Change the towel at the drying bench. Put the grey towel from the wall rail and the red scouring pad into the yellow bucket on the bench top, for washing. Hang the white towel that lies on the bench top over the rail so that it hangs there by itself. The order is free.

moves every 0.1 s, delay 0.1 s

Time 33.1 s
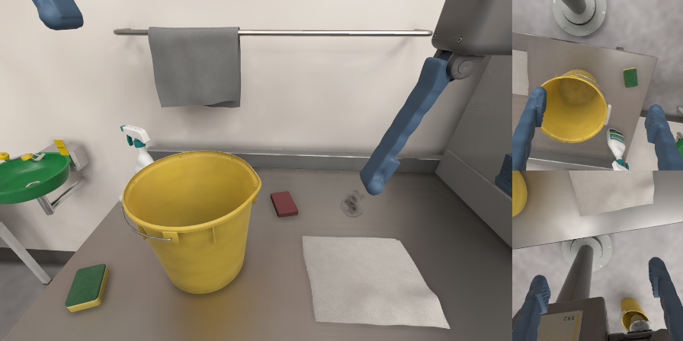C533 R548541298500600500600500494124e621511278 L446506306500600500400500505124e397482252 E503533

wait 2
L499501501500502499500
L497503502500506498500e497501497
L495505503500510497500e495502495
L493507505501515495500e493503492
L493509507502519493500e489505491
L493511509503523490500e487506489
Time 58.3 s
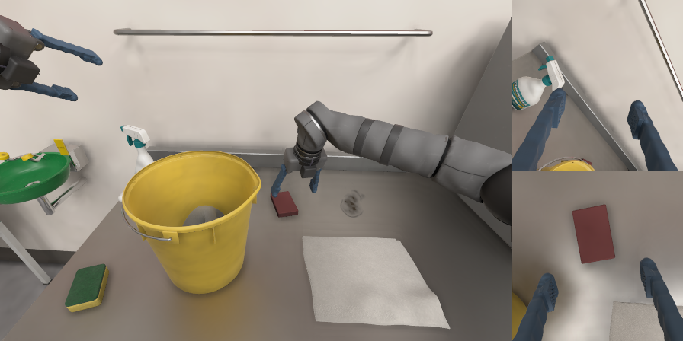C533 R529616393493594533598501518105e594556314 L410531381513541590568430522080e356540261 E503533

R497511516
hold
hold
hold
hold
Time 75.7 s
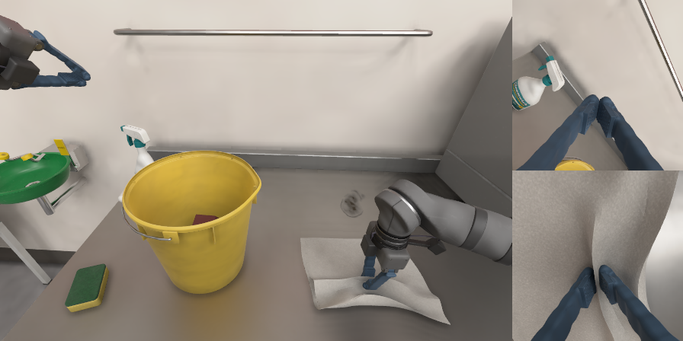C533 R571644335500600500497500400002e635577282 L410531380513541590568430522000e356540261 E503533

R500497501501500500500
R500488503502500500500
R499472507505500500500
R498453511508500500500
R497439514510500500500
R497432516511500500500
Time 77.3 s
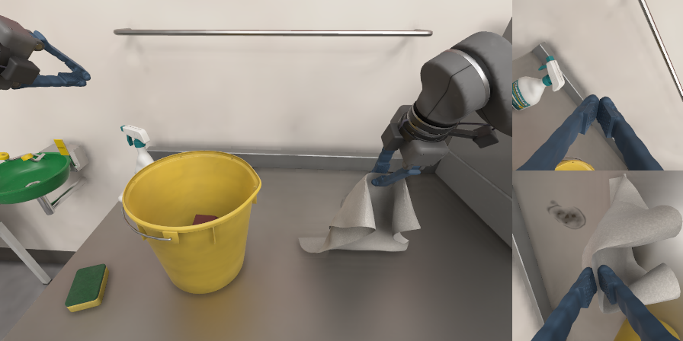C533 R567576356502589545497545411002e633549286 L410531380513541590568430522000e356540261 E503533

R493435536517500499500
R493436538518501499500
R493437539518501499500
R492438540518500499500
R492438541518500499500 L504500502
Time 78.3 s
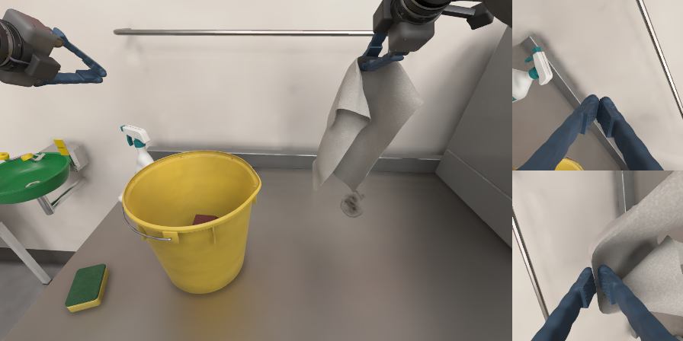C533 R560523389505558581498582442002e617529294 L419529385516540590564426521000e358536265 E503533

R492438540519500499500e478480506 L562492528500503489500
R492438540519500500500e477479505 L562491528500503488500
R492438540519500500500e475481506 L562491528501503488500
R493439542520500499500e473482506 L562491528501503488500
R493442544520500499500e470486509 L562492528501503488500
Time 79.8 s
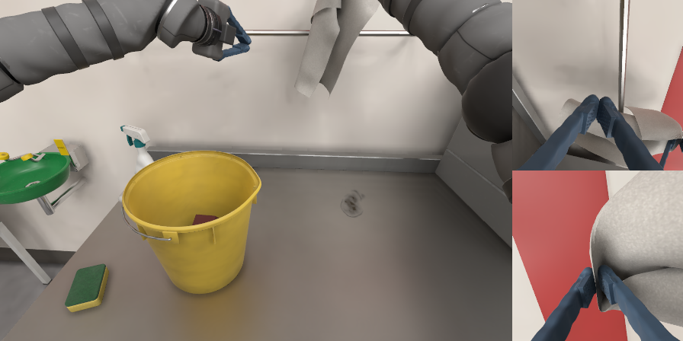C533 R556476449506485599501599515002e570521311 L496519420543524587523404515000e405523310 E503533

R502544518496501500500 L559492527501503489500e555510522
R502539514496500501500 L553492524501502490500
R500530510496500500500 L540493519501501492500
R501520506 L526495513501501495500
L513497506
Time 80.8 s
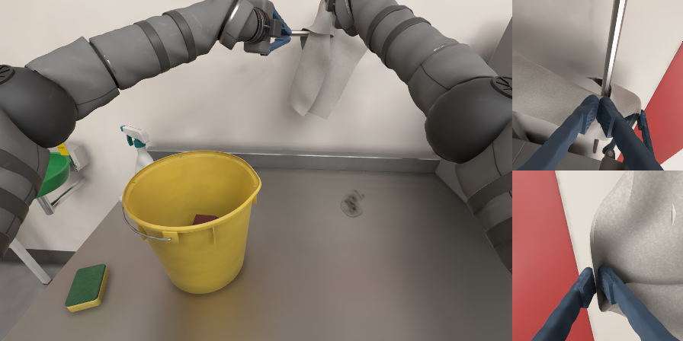C533 R556494457506490599501599510002e565530315 L521515432549516586508401513000e431528320 E503533

hold
hold
hold
hold
hold
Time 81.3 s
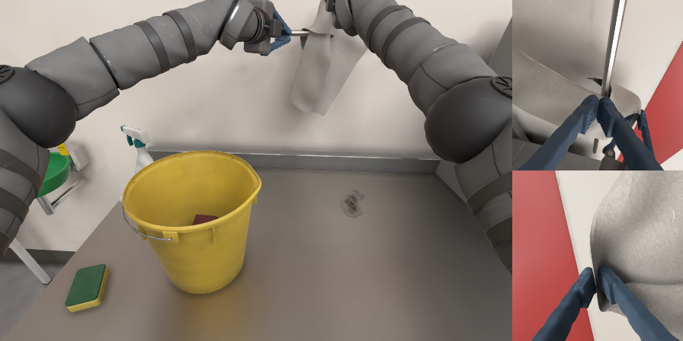C533 R556494457506490599501599510002e565530315 L521515432549516586508401513000e431528320 E503533

hold
hold
hold
hold
hold
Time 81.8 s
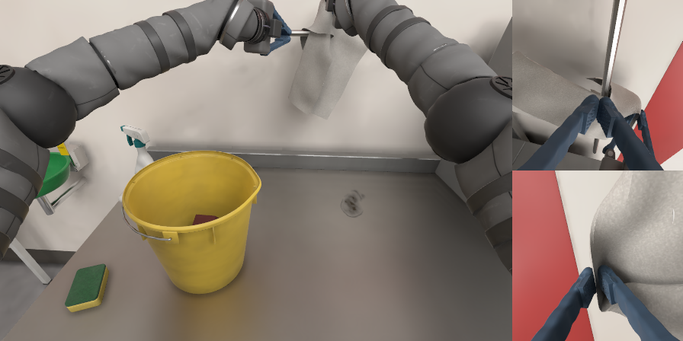C533 R556494457506490599501599510002e565530315 L521515432549516586508401513000e431528320 E503533

hold
hold
hold
hold
hold
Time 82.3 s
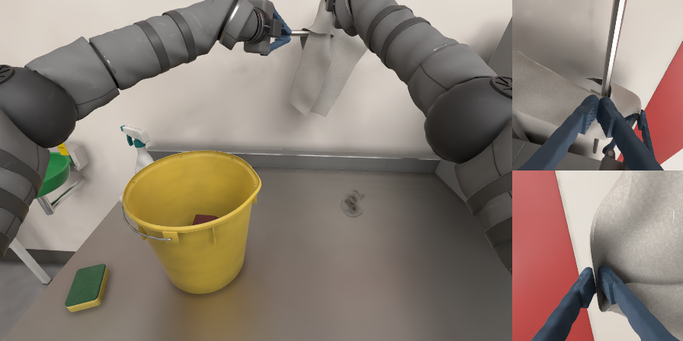C533 R556494457506490599501599510002e565530315 L521515432549516586508401513000e431528320 E503533

hold
hold
hold
hold
hold
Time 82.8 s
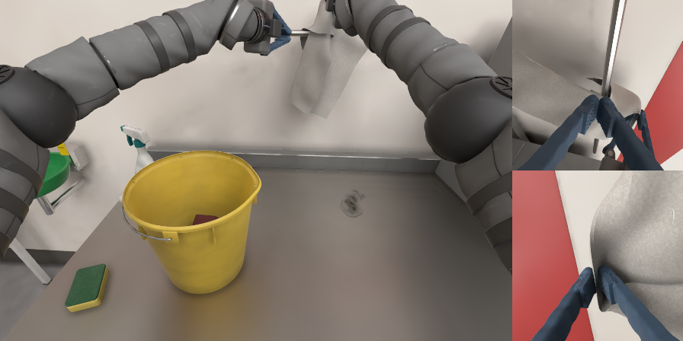C533 R556494457506490599501599510002e565530315 L521515432549516586508401513000e431528320 E503533

hold
hold
hold
hold
hold
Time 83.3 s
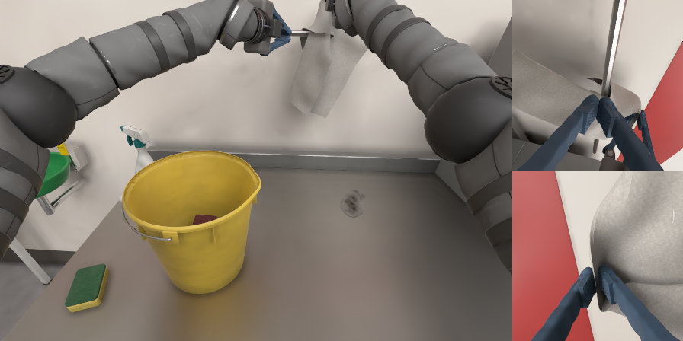C533 R556494457506490599501599510002e565530315 L521515432549516586508401513000e431528320 E503533

hold
hold
hold
hold
hold
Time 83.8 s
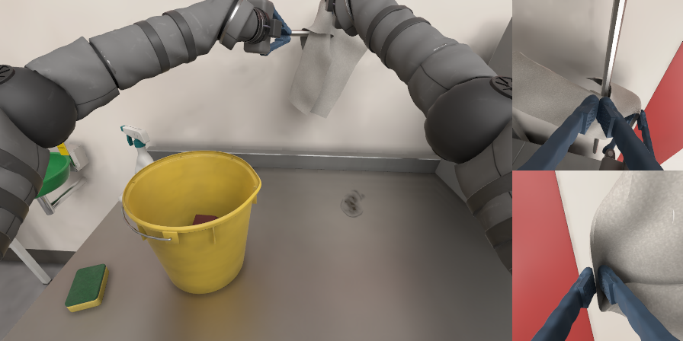C533 R556494457506490599501599510002e565530315 L521515432549516586508401513000e431528320 E503533

hold
hold
hold
hold
hold
R499500500
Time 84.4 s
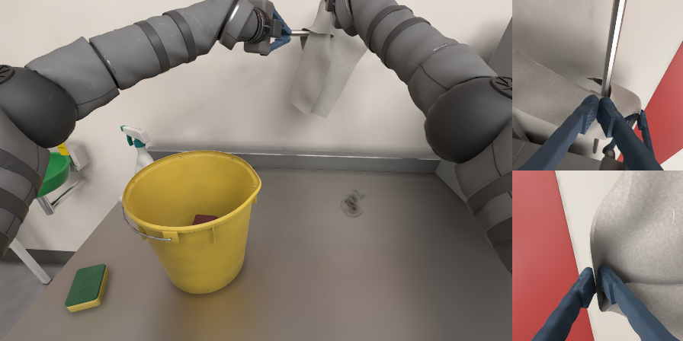C533 R556494457506490599501599510002e565530315 L521515432549516586508401513000e431528320 E503533

R496500500
R492500500
R485500499
R480500499
R476500498500500501500
R477500499
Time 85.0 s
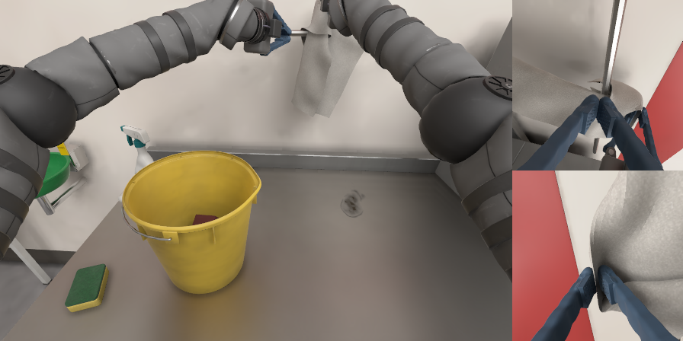C533 R552494456506490599501599510002e563530315 L521515432549516586508401513000e431528320 E503533

R480500499
R486500499
hold
hold
R499500500
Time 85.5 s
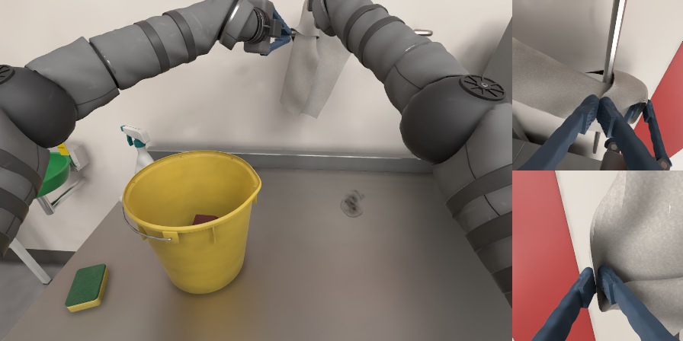C533 R545494456506490599500600510002e557529314 L521515432549516586508401513000e431528320 E503533

hold
hold
hold
hold
hold
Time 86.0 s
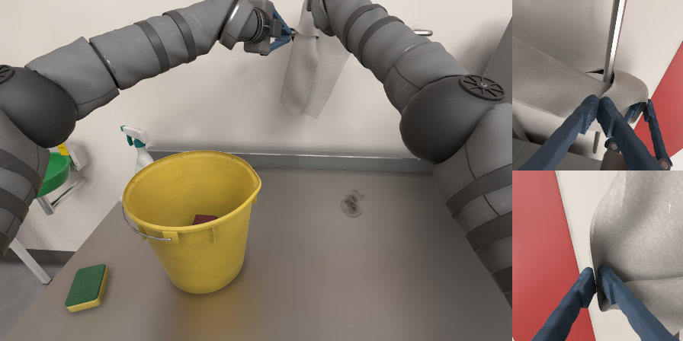C533 R544494456506490599500600510002e557529315 L521515432549516586508401513000e431528320 E503533

hold
hold
hold
hold
hold
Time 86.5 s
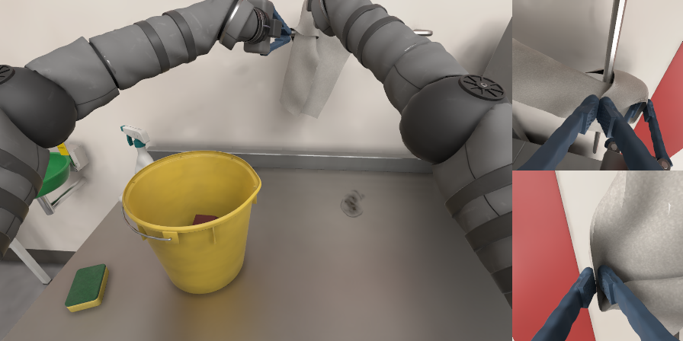C533 R544494456506490599500600510002e557529315 L521515432549516586508401513000e431528320 E503533

hold
hold
hold
hold
hold
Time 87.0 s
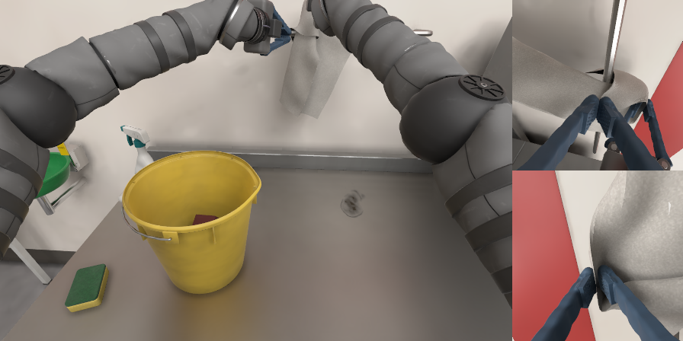C533 R544494456506490599500600510002e557529315 L521515432549516586508401513000e431528320 E503533

hold
hold
hold
hold
hold
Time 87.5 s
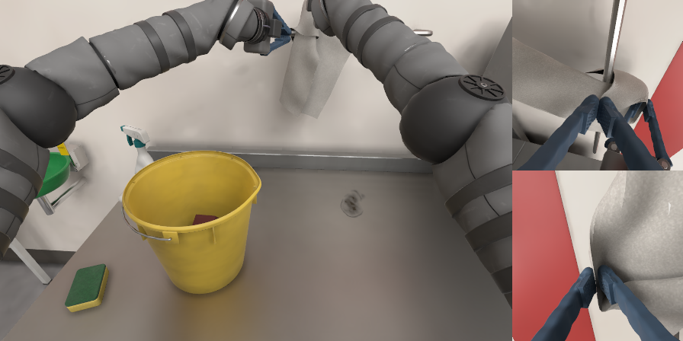C533 R544494456506490599500600510002e557529315 L521515432549516586508401513000e431528320 E503533

L503502503502500498500
L507504508505501496500
L514507515509502494500
L519507522513503492500
L523504526514503491500
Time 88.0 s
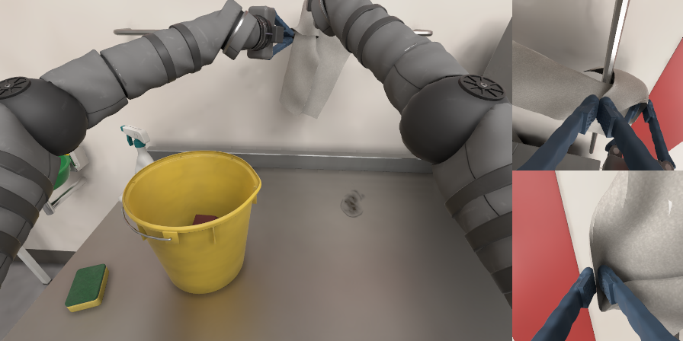C533 R544494456506490599500600510002e557529315 L523516435551508586504400507000e432531322 E503533

L524500527514502491500
L523497525512502492500
L520496522510501494500
L514497517507501496500
L509497511505500497500
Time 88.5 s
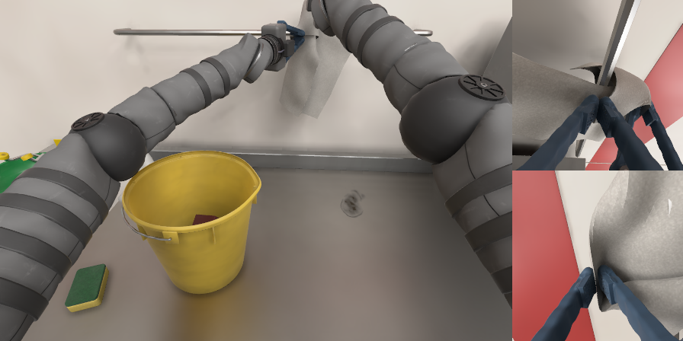C533 R544494456506490599500600510002e557529314 L533516445554488583493401490000e448544325 E503533

L504498506
L502499503
hold
hold
hold
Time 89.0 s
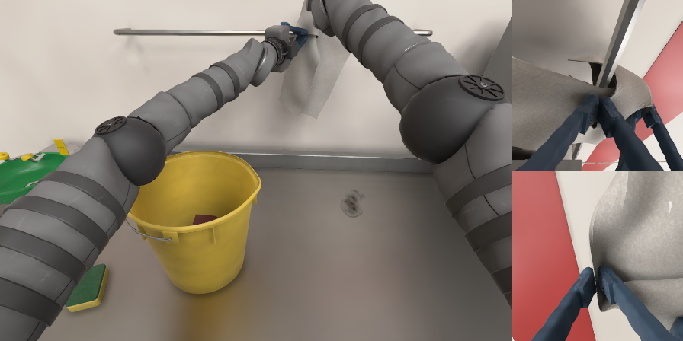C533 R544494456506490599500600510002e557529314 L534516447553484583491401487000e456545324 E503533

hold
hold
hold
L500499501
hold
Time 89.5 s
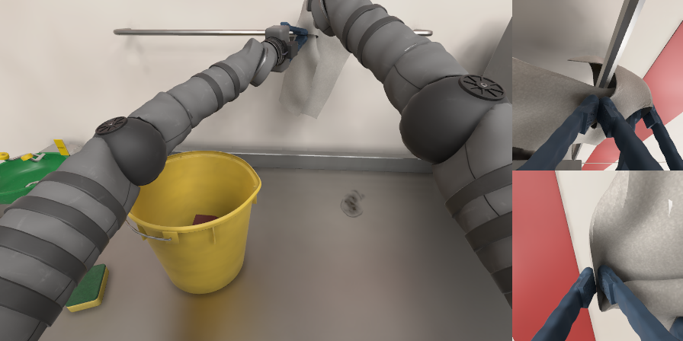C533 R544494456506490599500600510002e557529315 L534516447553484583491401487000e456545324 E503533

L501499501
hold
hold
hold
hold
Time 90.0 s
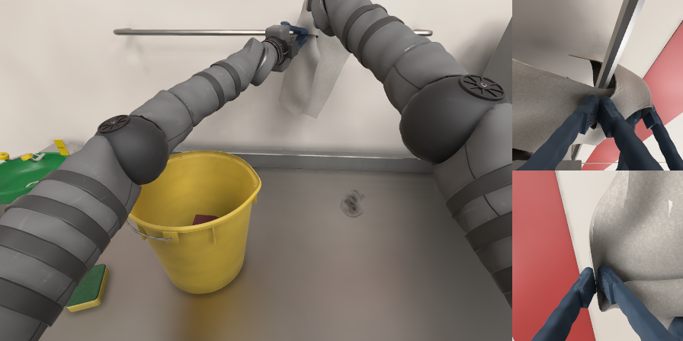C533 R544494456506490599500600510002e557529315 L535515447553484583491401487000e457544324 E503533

L500500501
hold
L501500501
hold
hold
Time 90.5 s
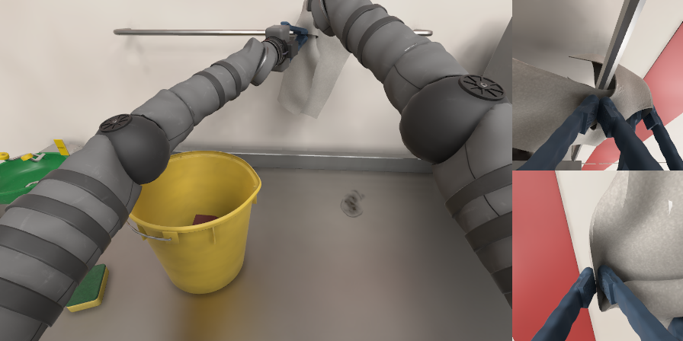C533 R544494456506490599500600510002e557529315 L535515448553484583491401487000e457544324 E503533

hold
L500500501
hold
hold
hold
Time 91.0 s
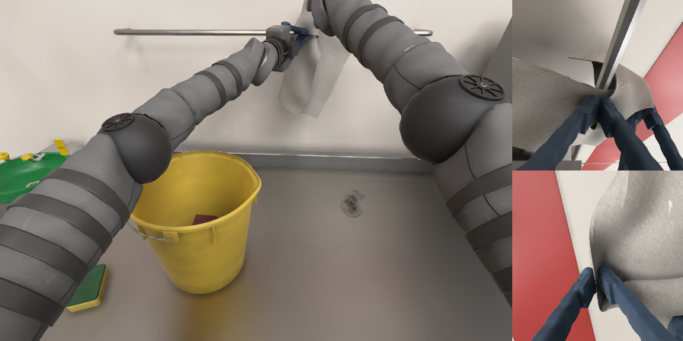C533 R544494456506490599500600510002e557529315 L535515448553484583491401487000e458544324 E503533

hold
hold
L500499501
hold
L501499501
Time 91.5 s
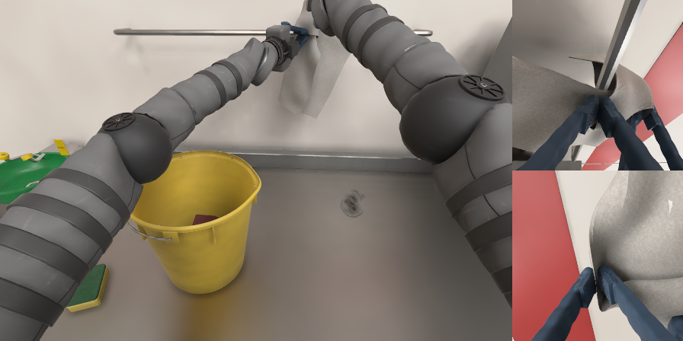C533 R544494456506490599500600510002e557529315 L535515448553484583491401487000e458543324 E503533

hold
hold
hold
hold
hold
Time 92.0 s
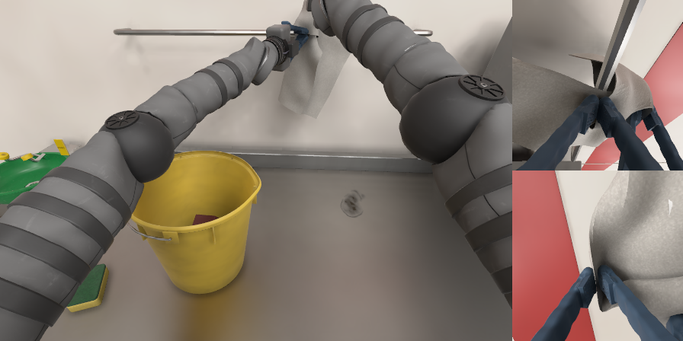C533 R544494456506490599500600510002e557529315 L535515448553484583491401487000e459543323 E503533

L501500501
hold
hold
hold
L500500501
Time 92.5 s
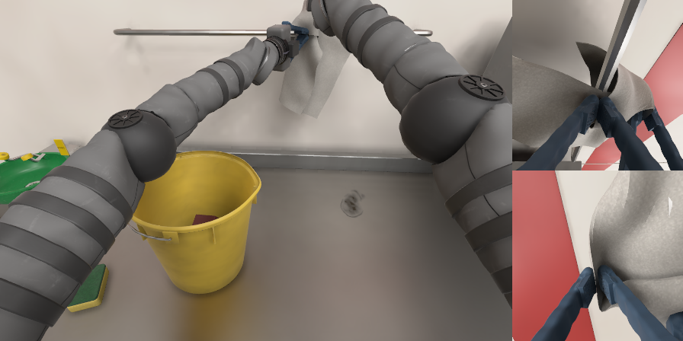C533 R544494456506490599500600510002e557529315 L535515449553484583491401487000e460542323 E503533

hold
hold
hold
hold
hold
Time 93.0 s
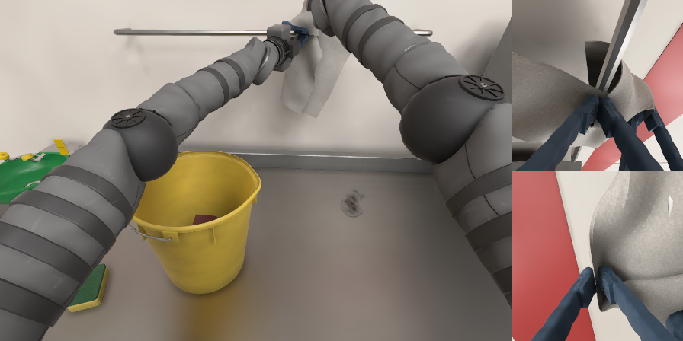C533 R544494456506490599500600510002e557529315 L535515449553484583491401487000e461542323 E503533

hold
L500500501
hold
hold
L501500501
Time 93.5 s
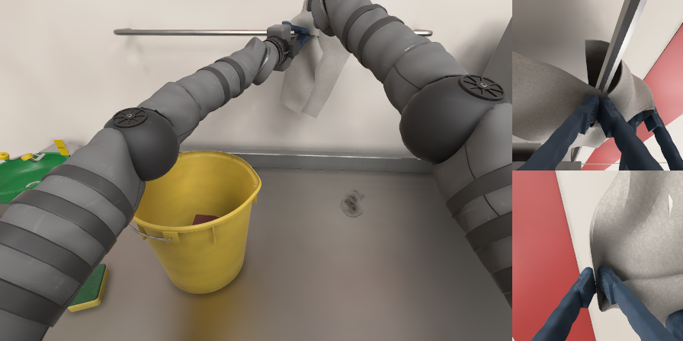C533 R544494456506490599500600510002e557529315 L535515449553484583491401487000e462541323 E503533

hold
L500500501
hold
hold
hold
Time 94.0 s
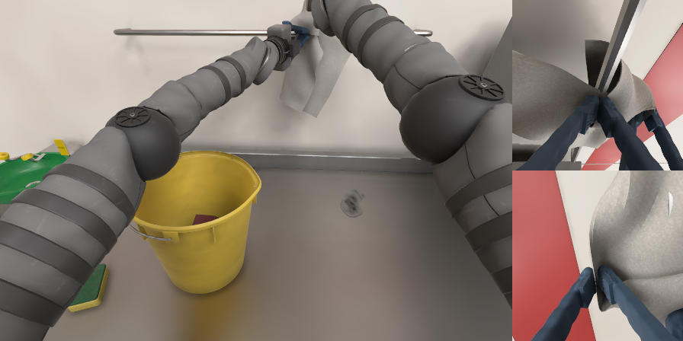C533 R544494456506490599500600510002e557529315 L536515449553484583491401487000e462541322 E503533

hold
hold
hold
hold
hold
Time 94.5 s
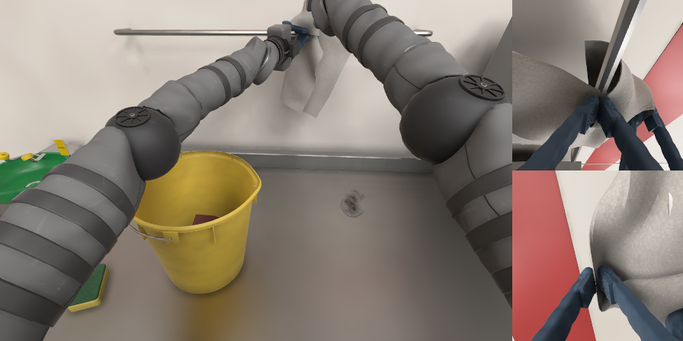C533 R544494456506490599500600510002e557529315 L536515449553484583491401487000e462541322 E503533

hold
hold
hold
hold
R500500501500500500534
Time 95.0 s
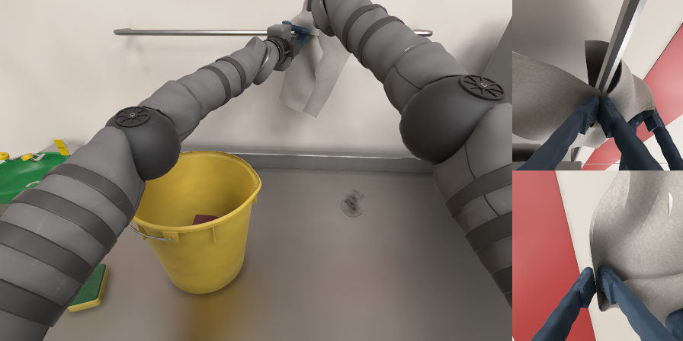C533 R544494456506490599500600510002e557529315 L536515449553484583491401487000e462541322 E503533

hold
hold
hold
hold
hold
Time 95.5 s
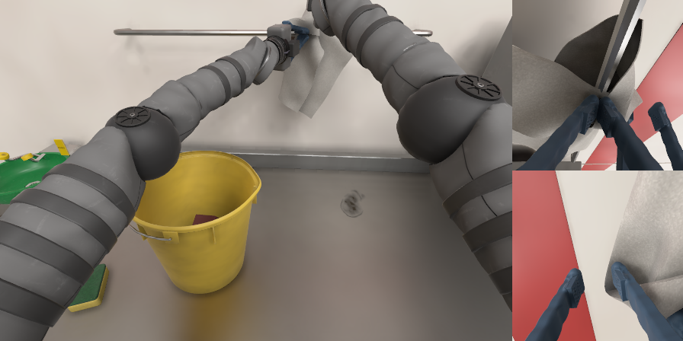C533 R544494456506490599500600510036e556529315 L536515449553484583491401487000e462541322 E503533

hold
hold
hold
hold
hold
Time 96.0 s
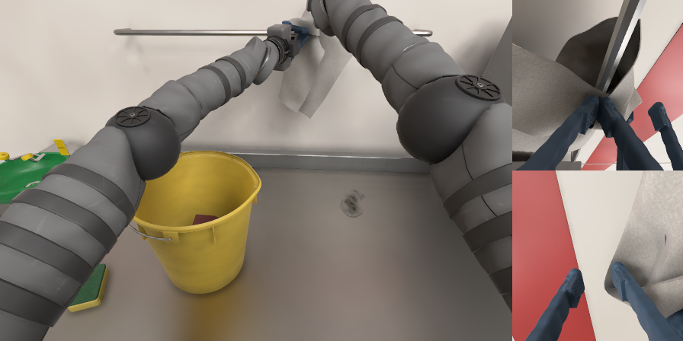C533 R544494456506490599500599510036e556529315 L536515449553484583491401487000e462541322 E503533

hold
hold
hold
hold
hold
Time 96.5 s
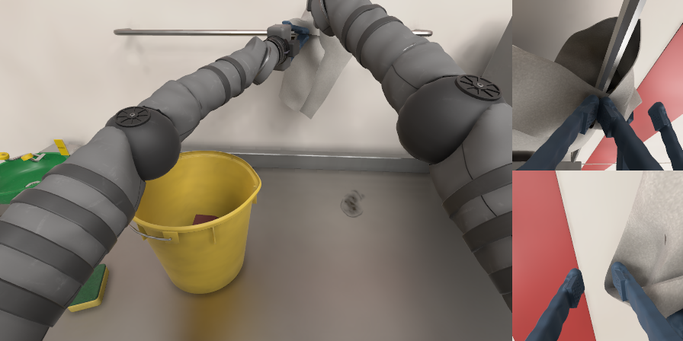C533 R544494456506490599500600510036e556529315 L536515449553484583491401487000e462541322 E503533

hold
R500500500500500500536
hold
hold
L500500501
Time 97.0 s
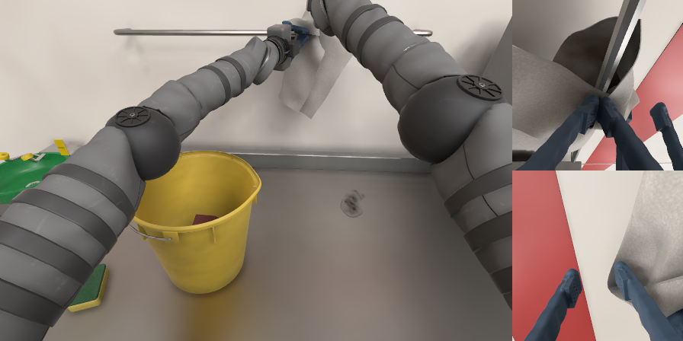C533 R544494456506490599500600510055e556529315 L536515449553484583491401487000e462541322 E503533

hold
hold
hold
hold
hold
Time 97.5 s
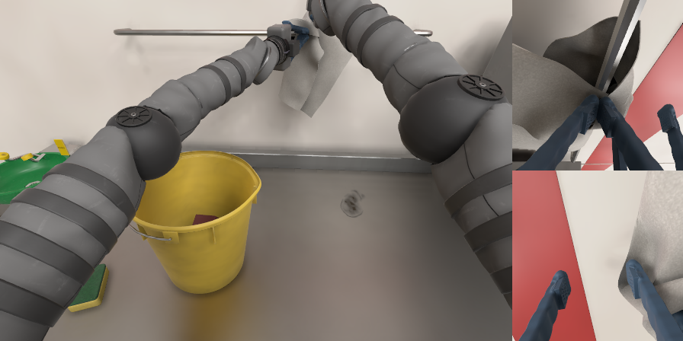C533 R544494456506490599500599510072e557529315 L536515449553484583491401487000e463541322 E503533

hold
R500501501
hold
hold
R500501501
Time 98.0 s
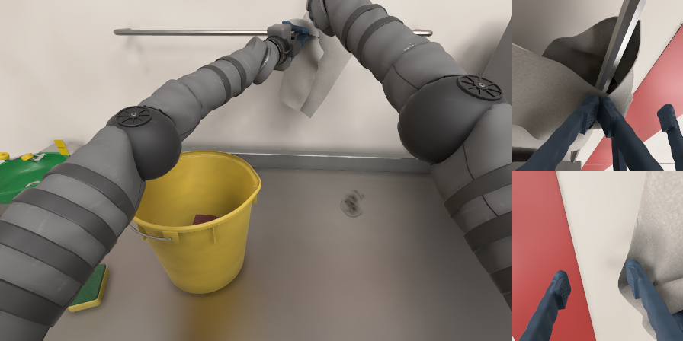C533 R544494456506490599500599510072e556529315 L536515449553484583491401487000e463541322 E503533

hold
hold
hold
hold
hold
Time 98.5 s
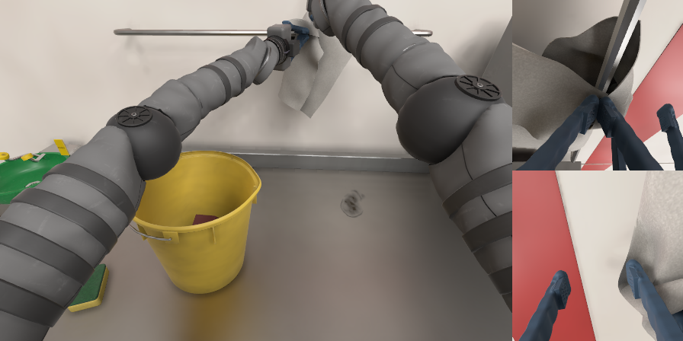C533 R544494456506490599500599510072e556529315 L536515449553484583491401487000e463541322 E503533

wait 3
L500501501
hold
R496491495501500500500
R497491491e526483494
R502492482500500500500e547472488 L500500501
R508497474e558466482
R516497463496501500500
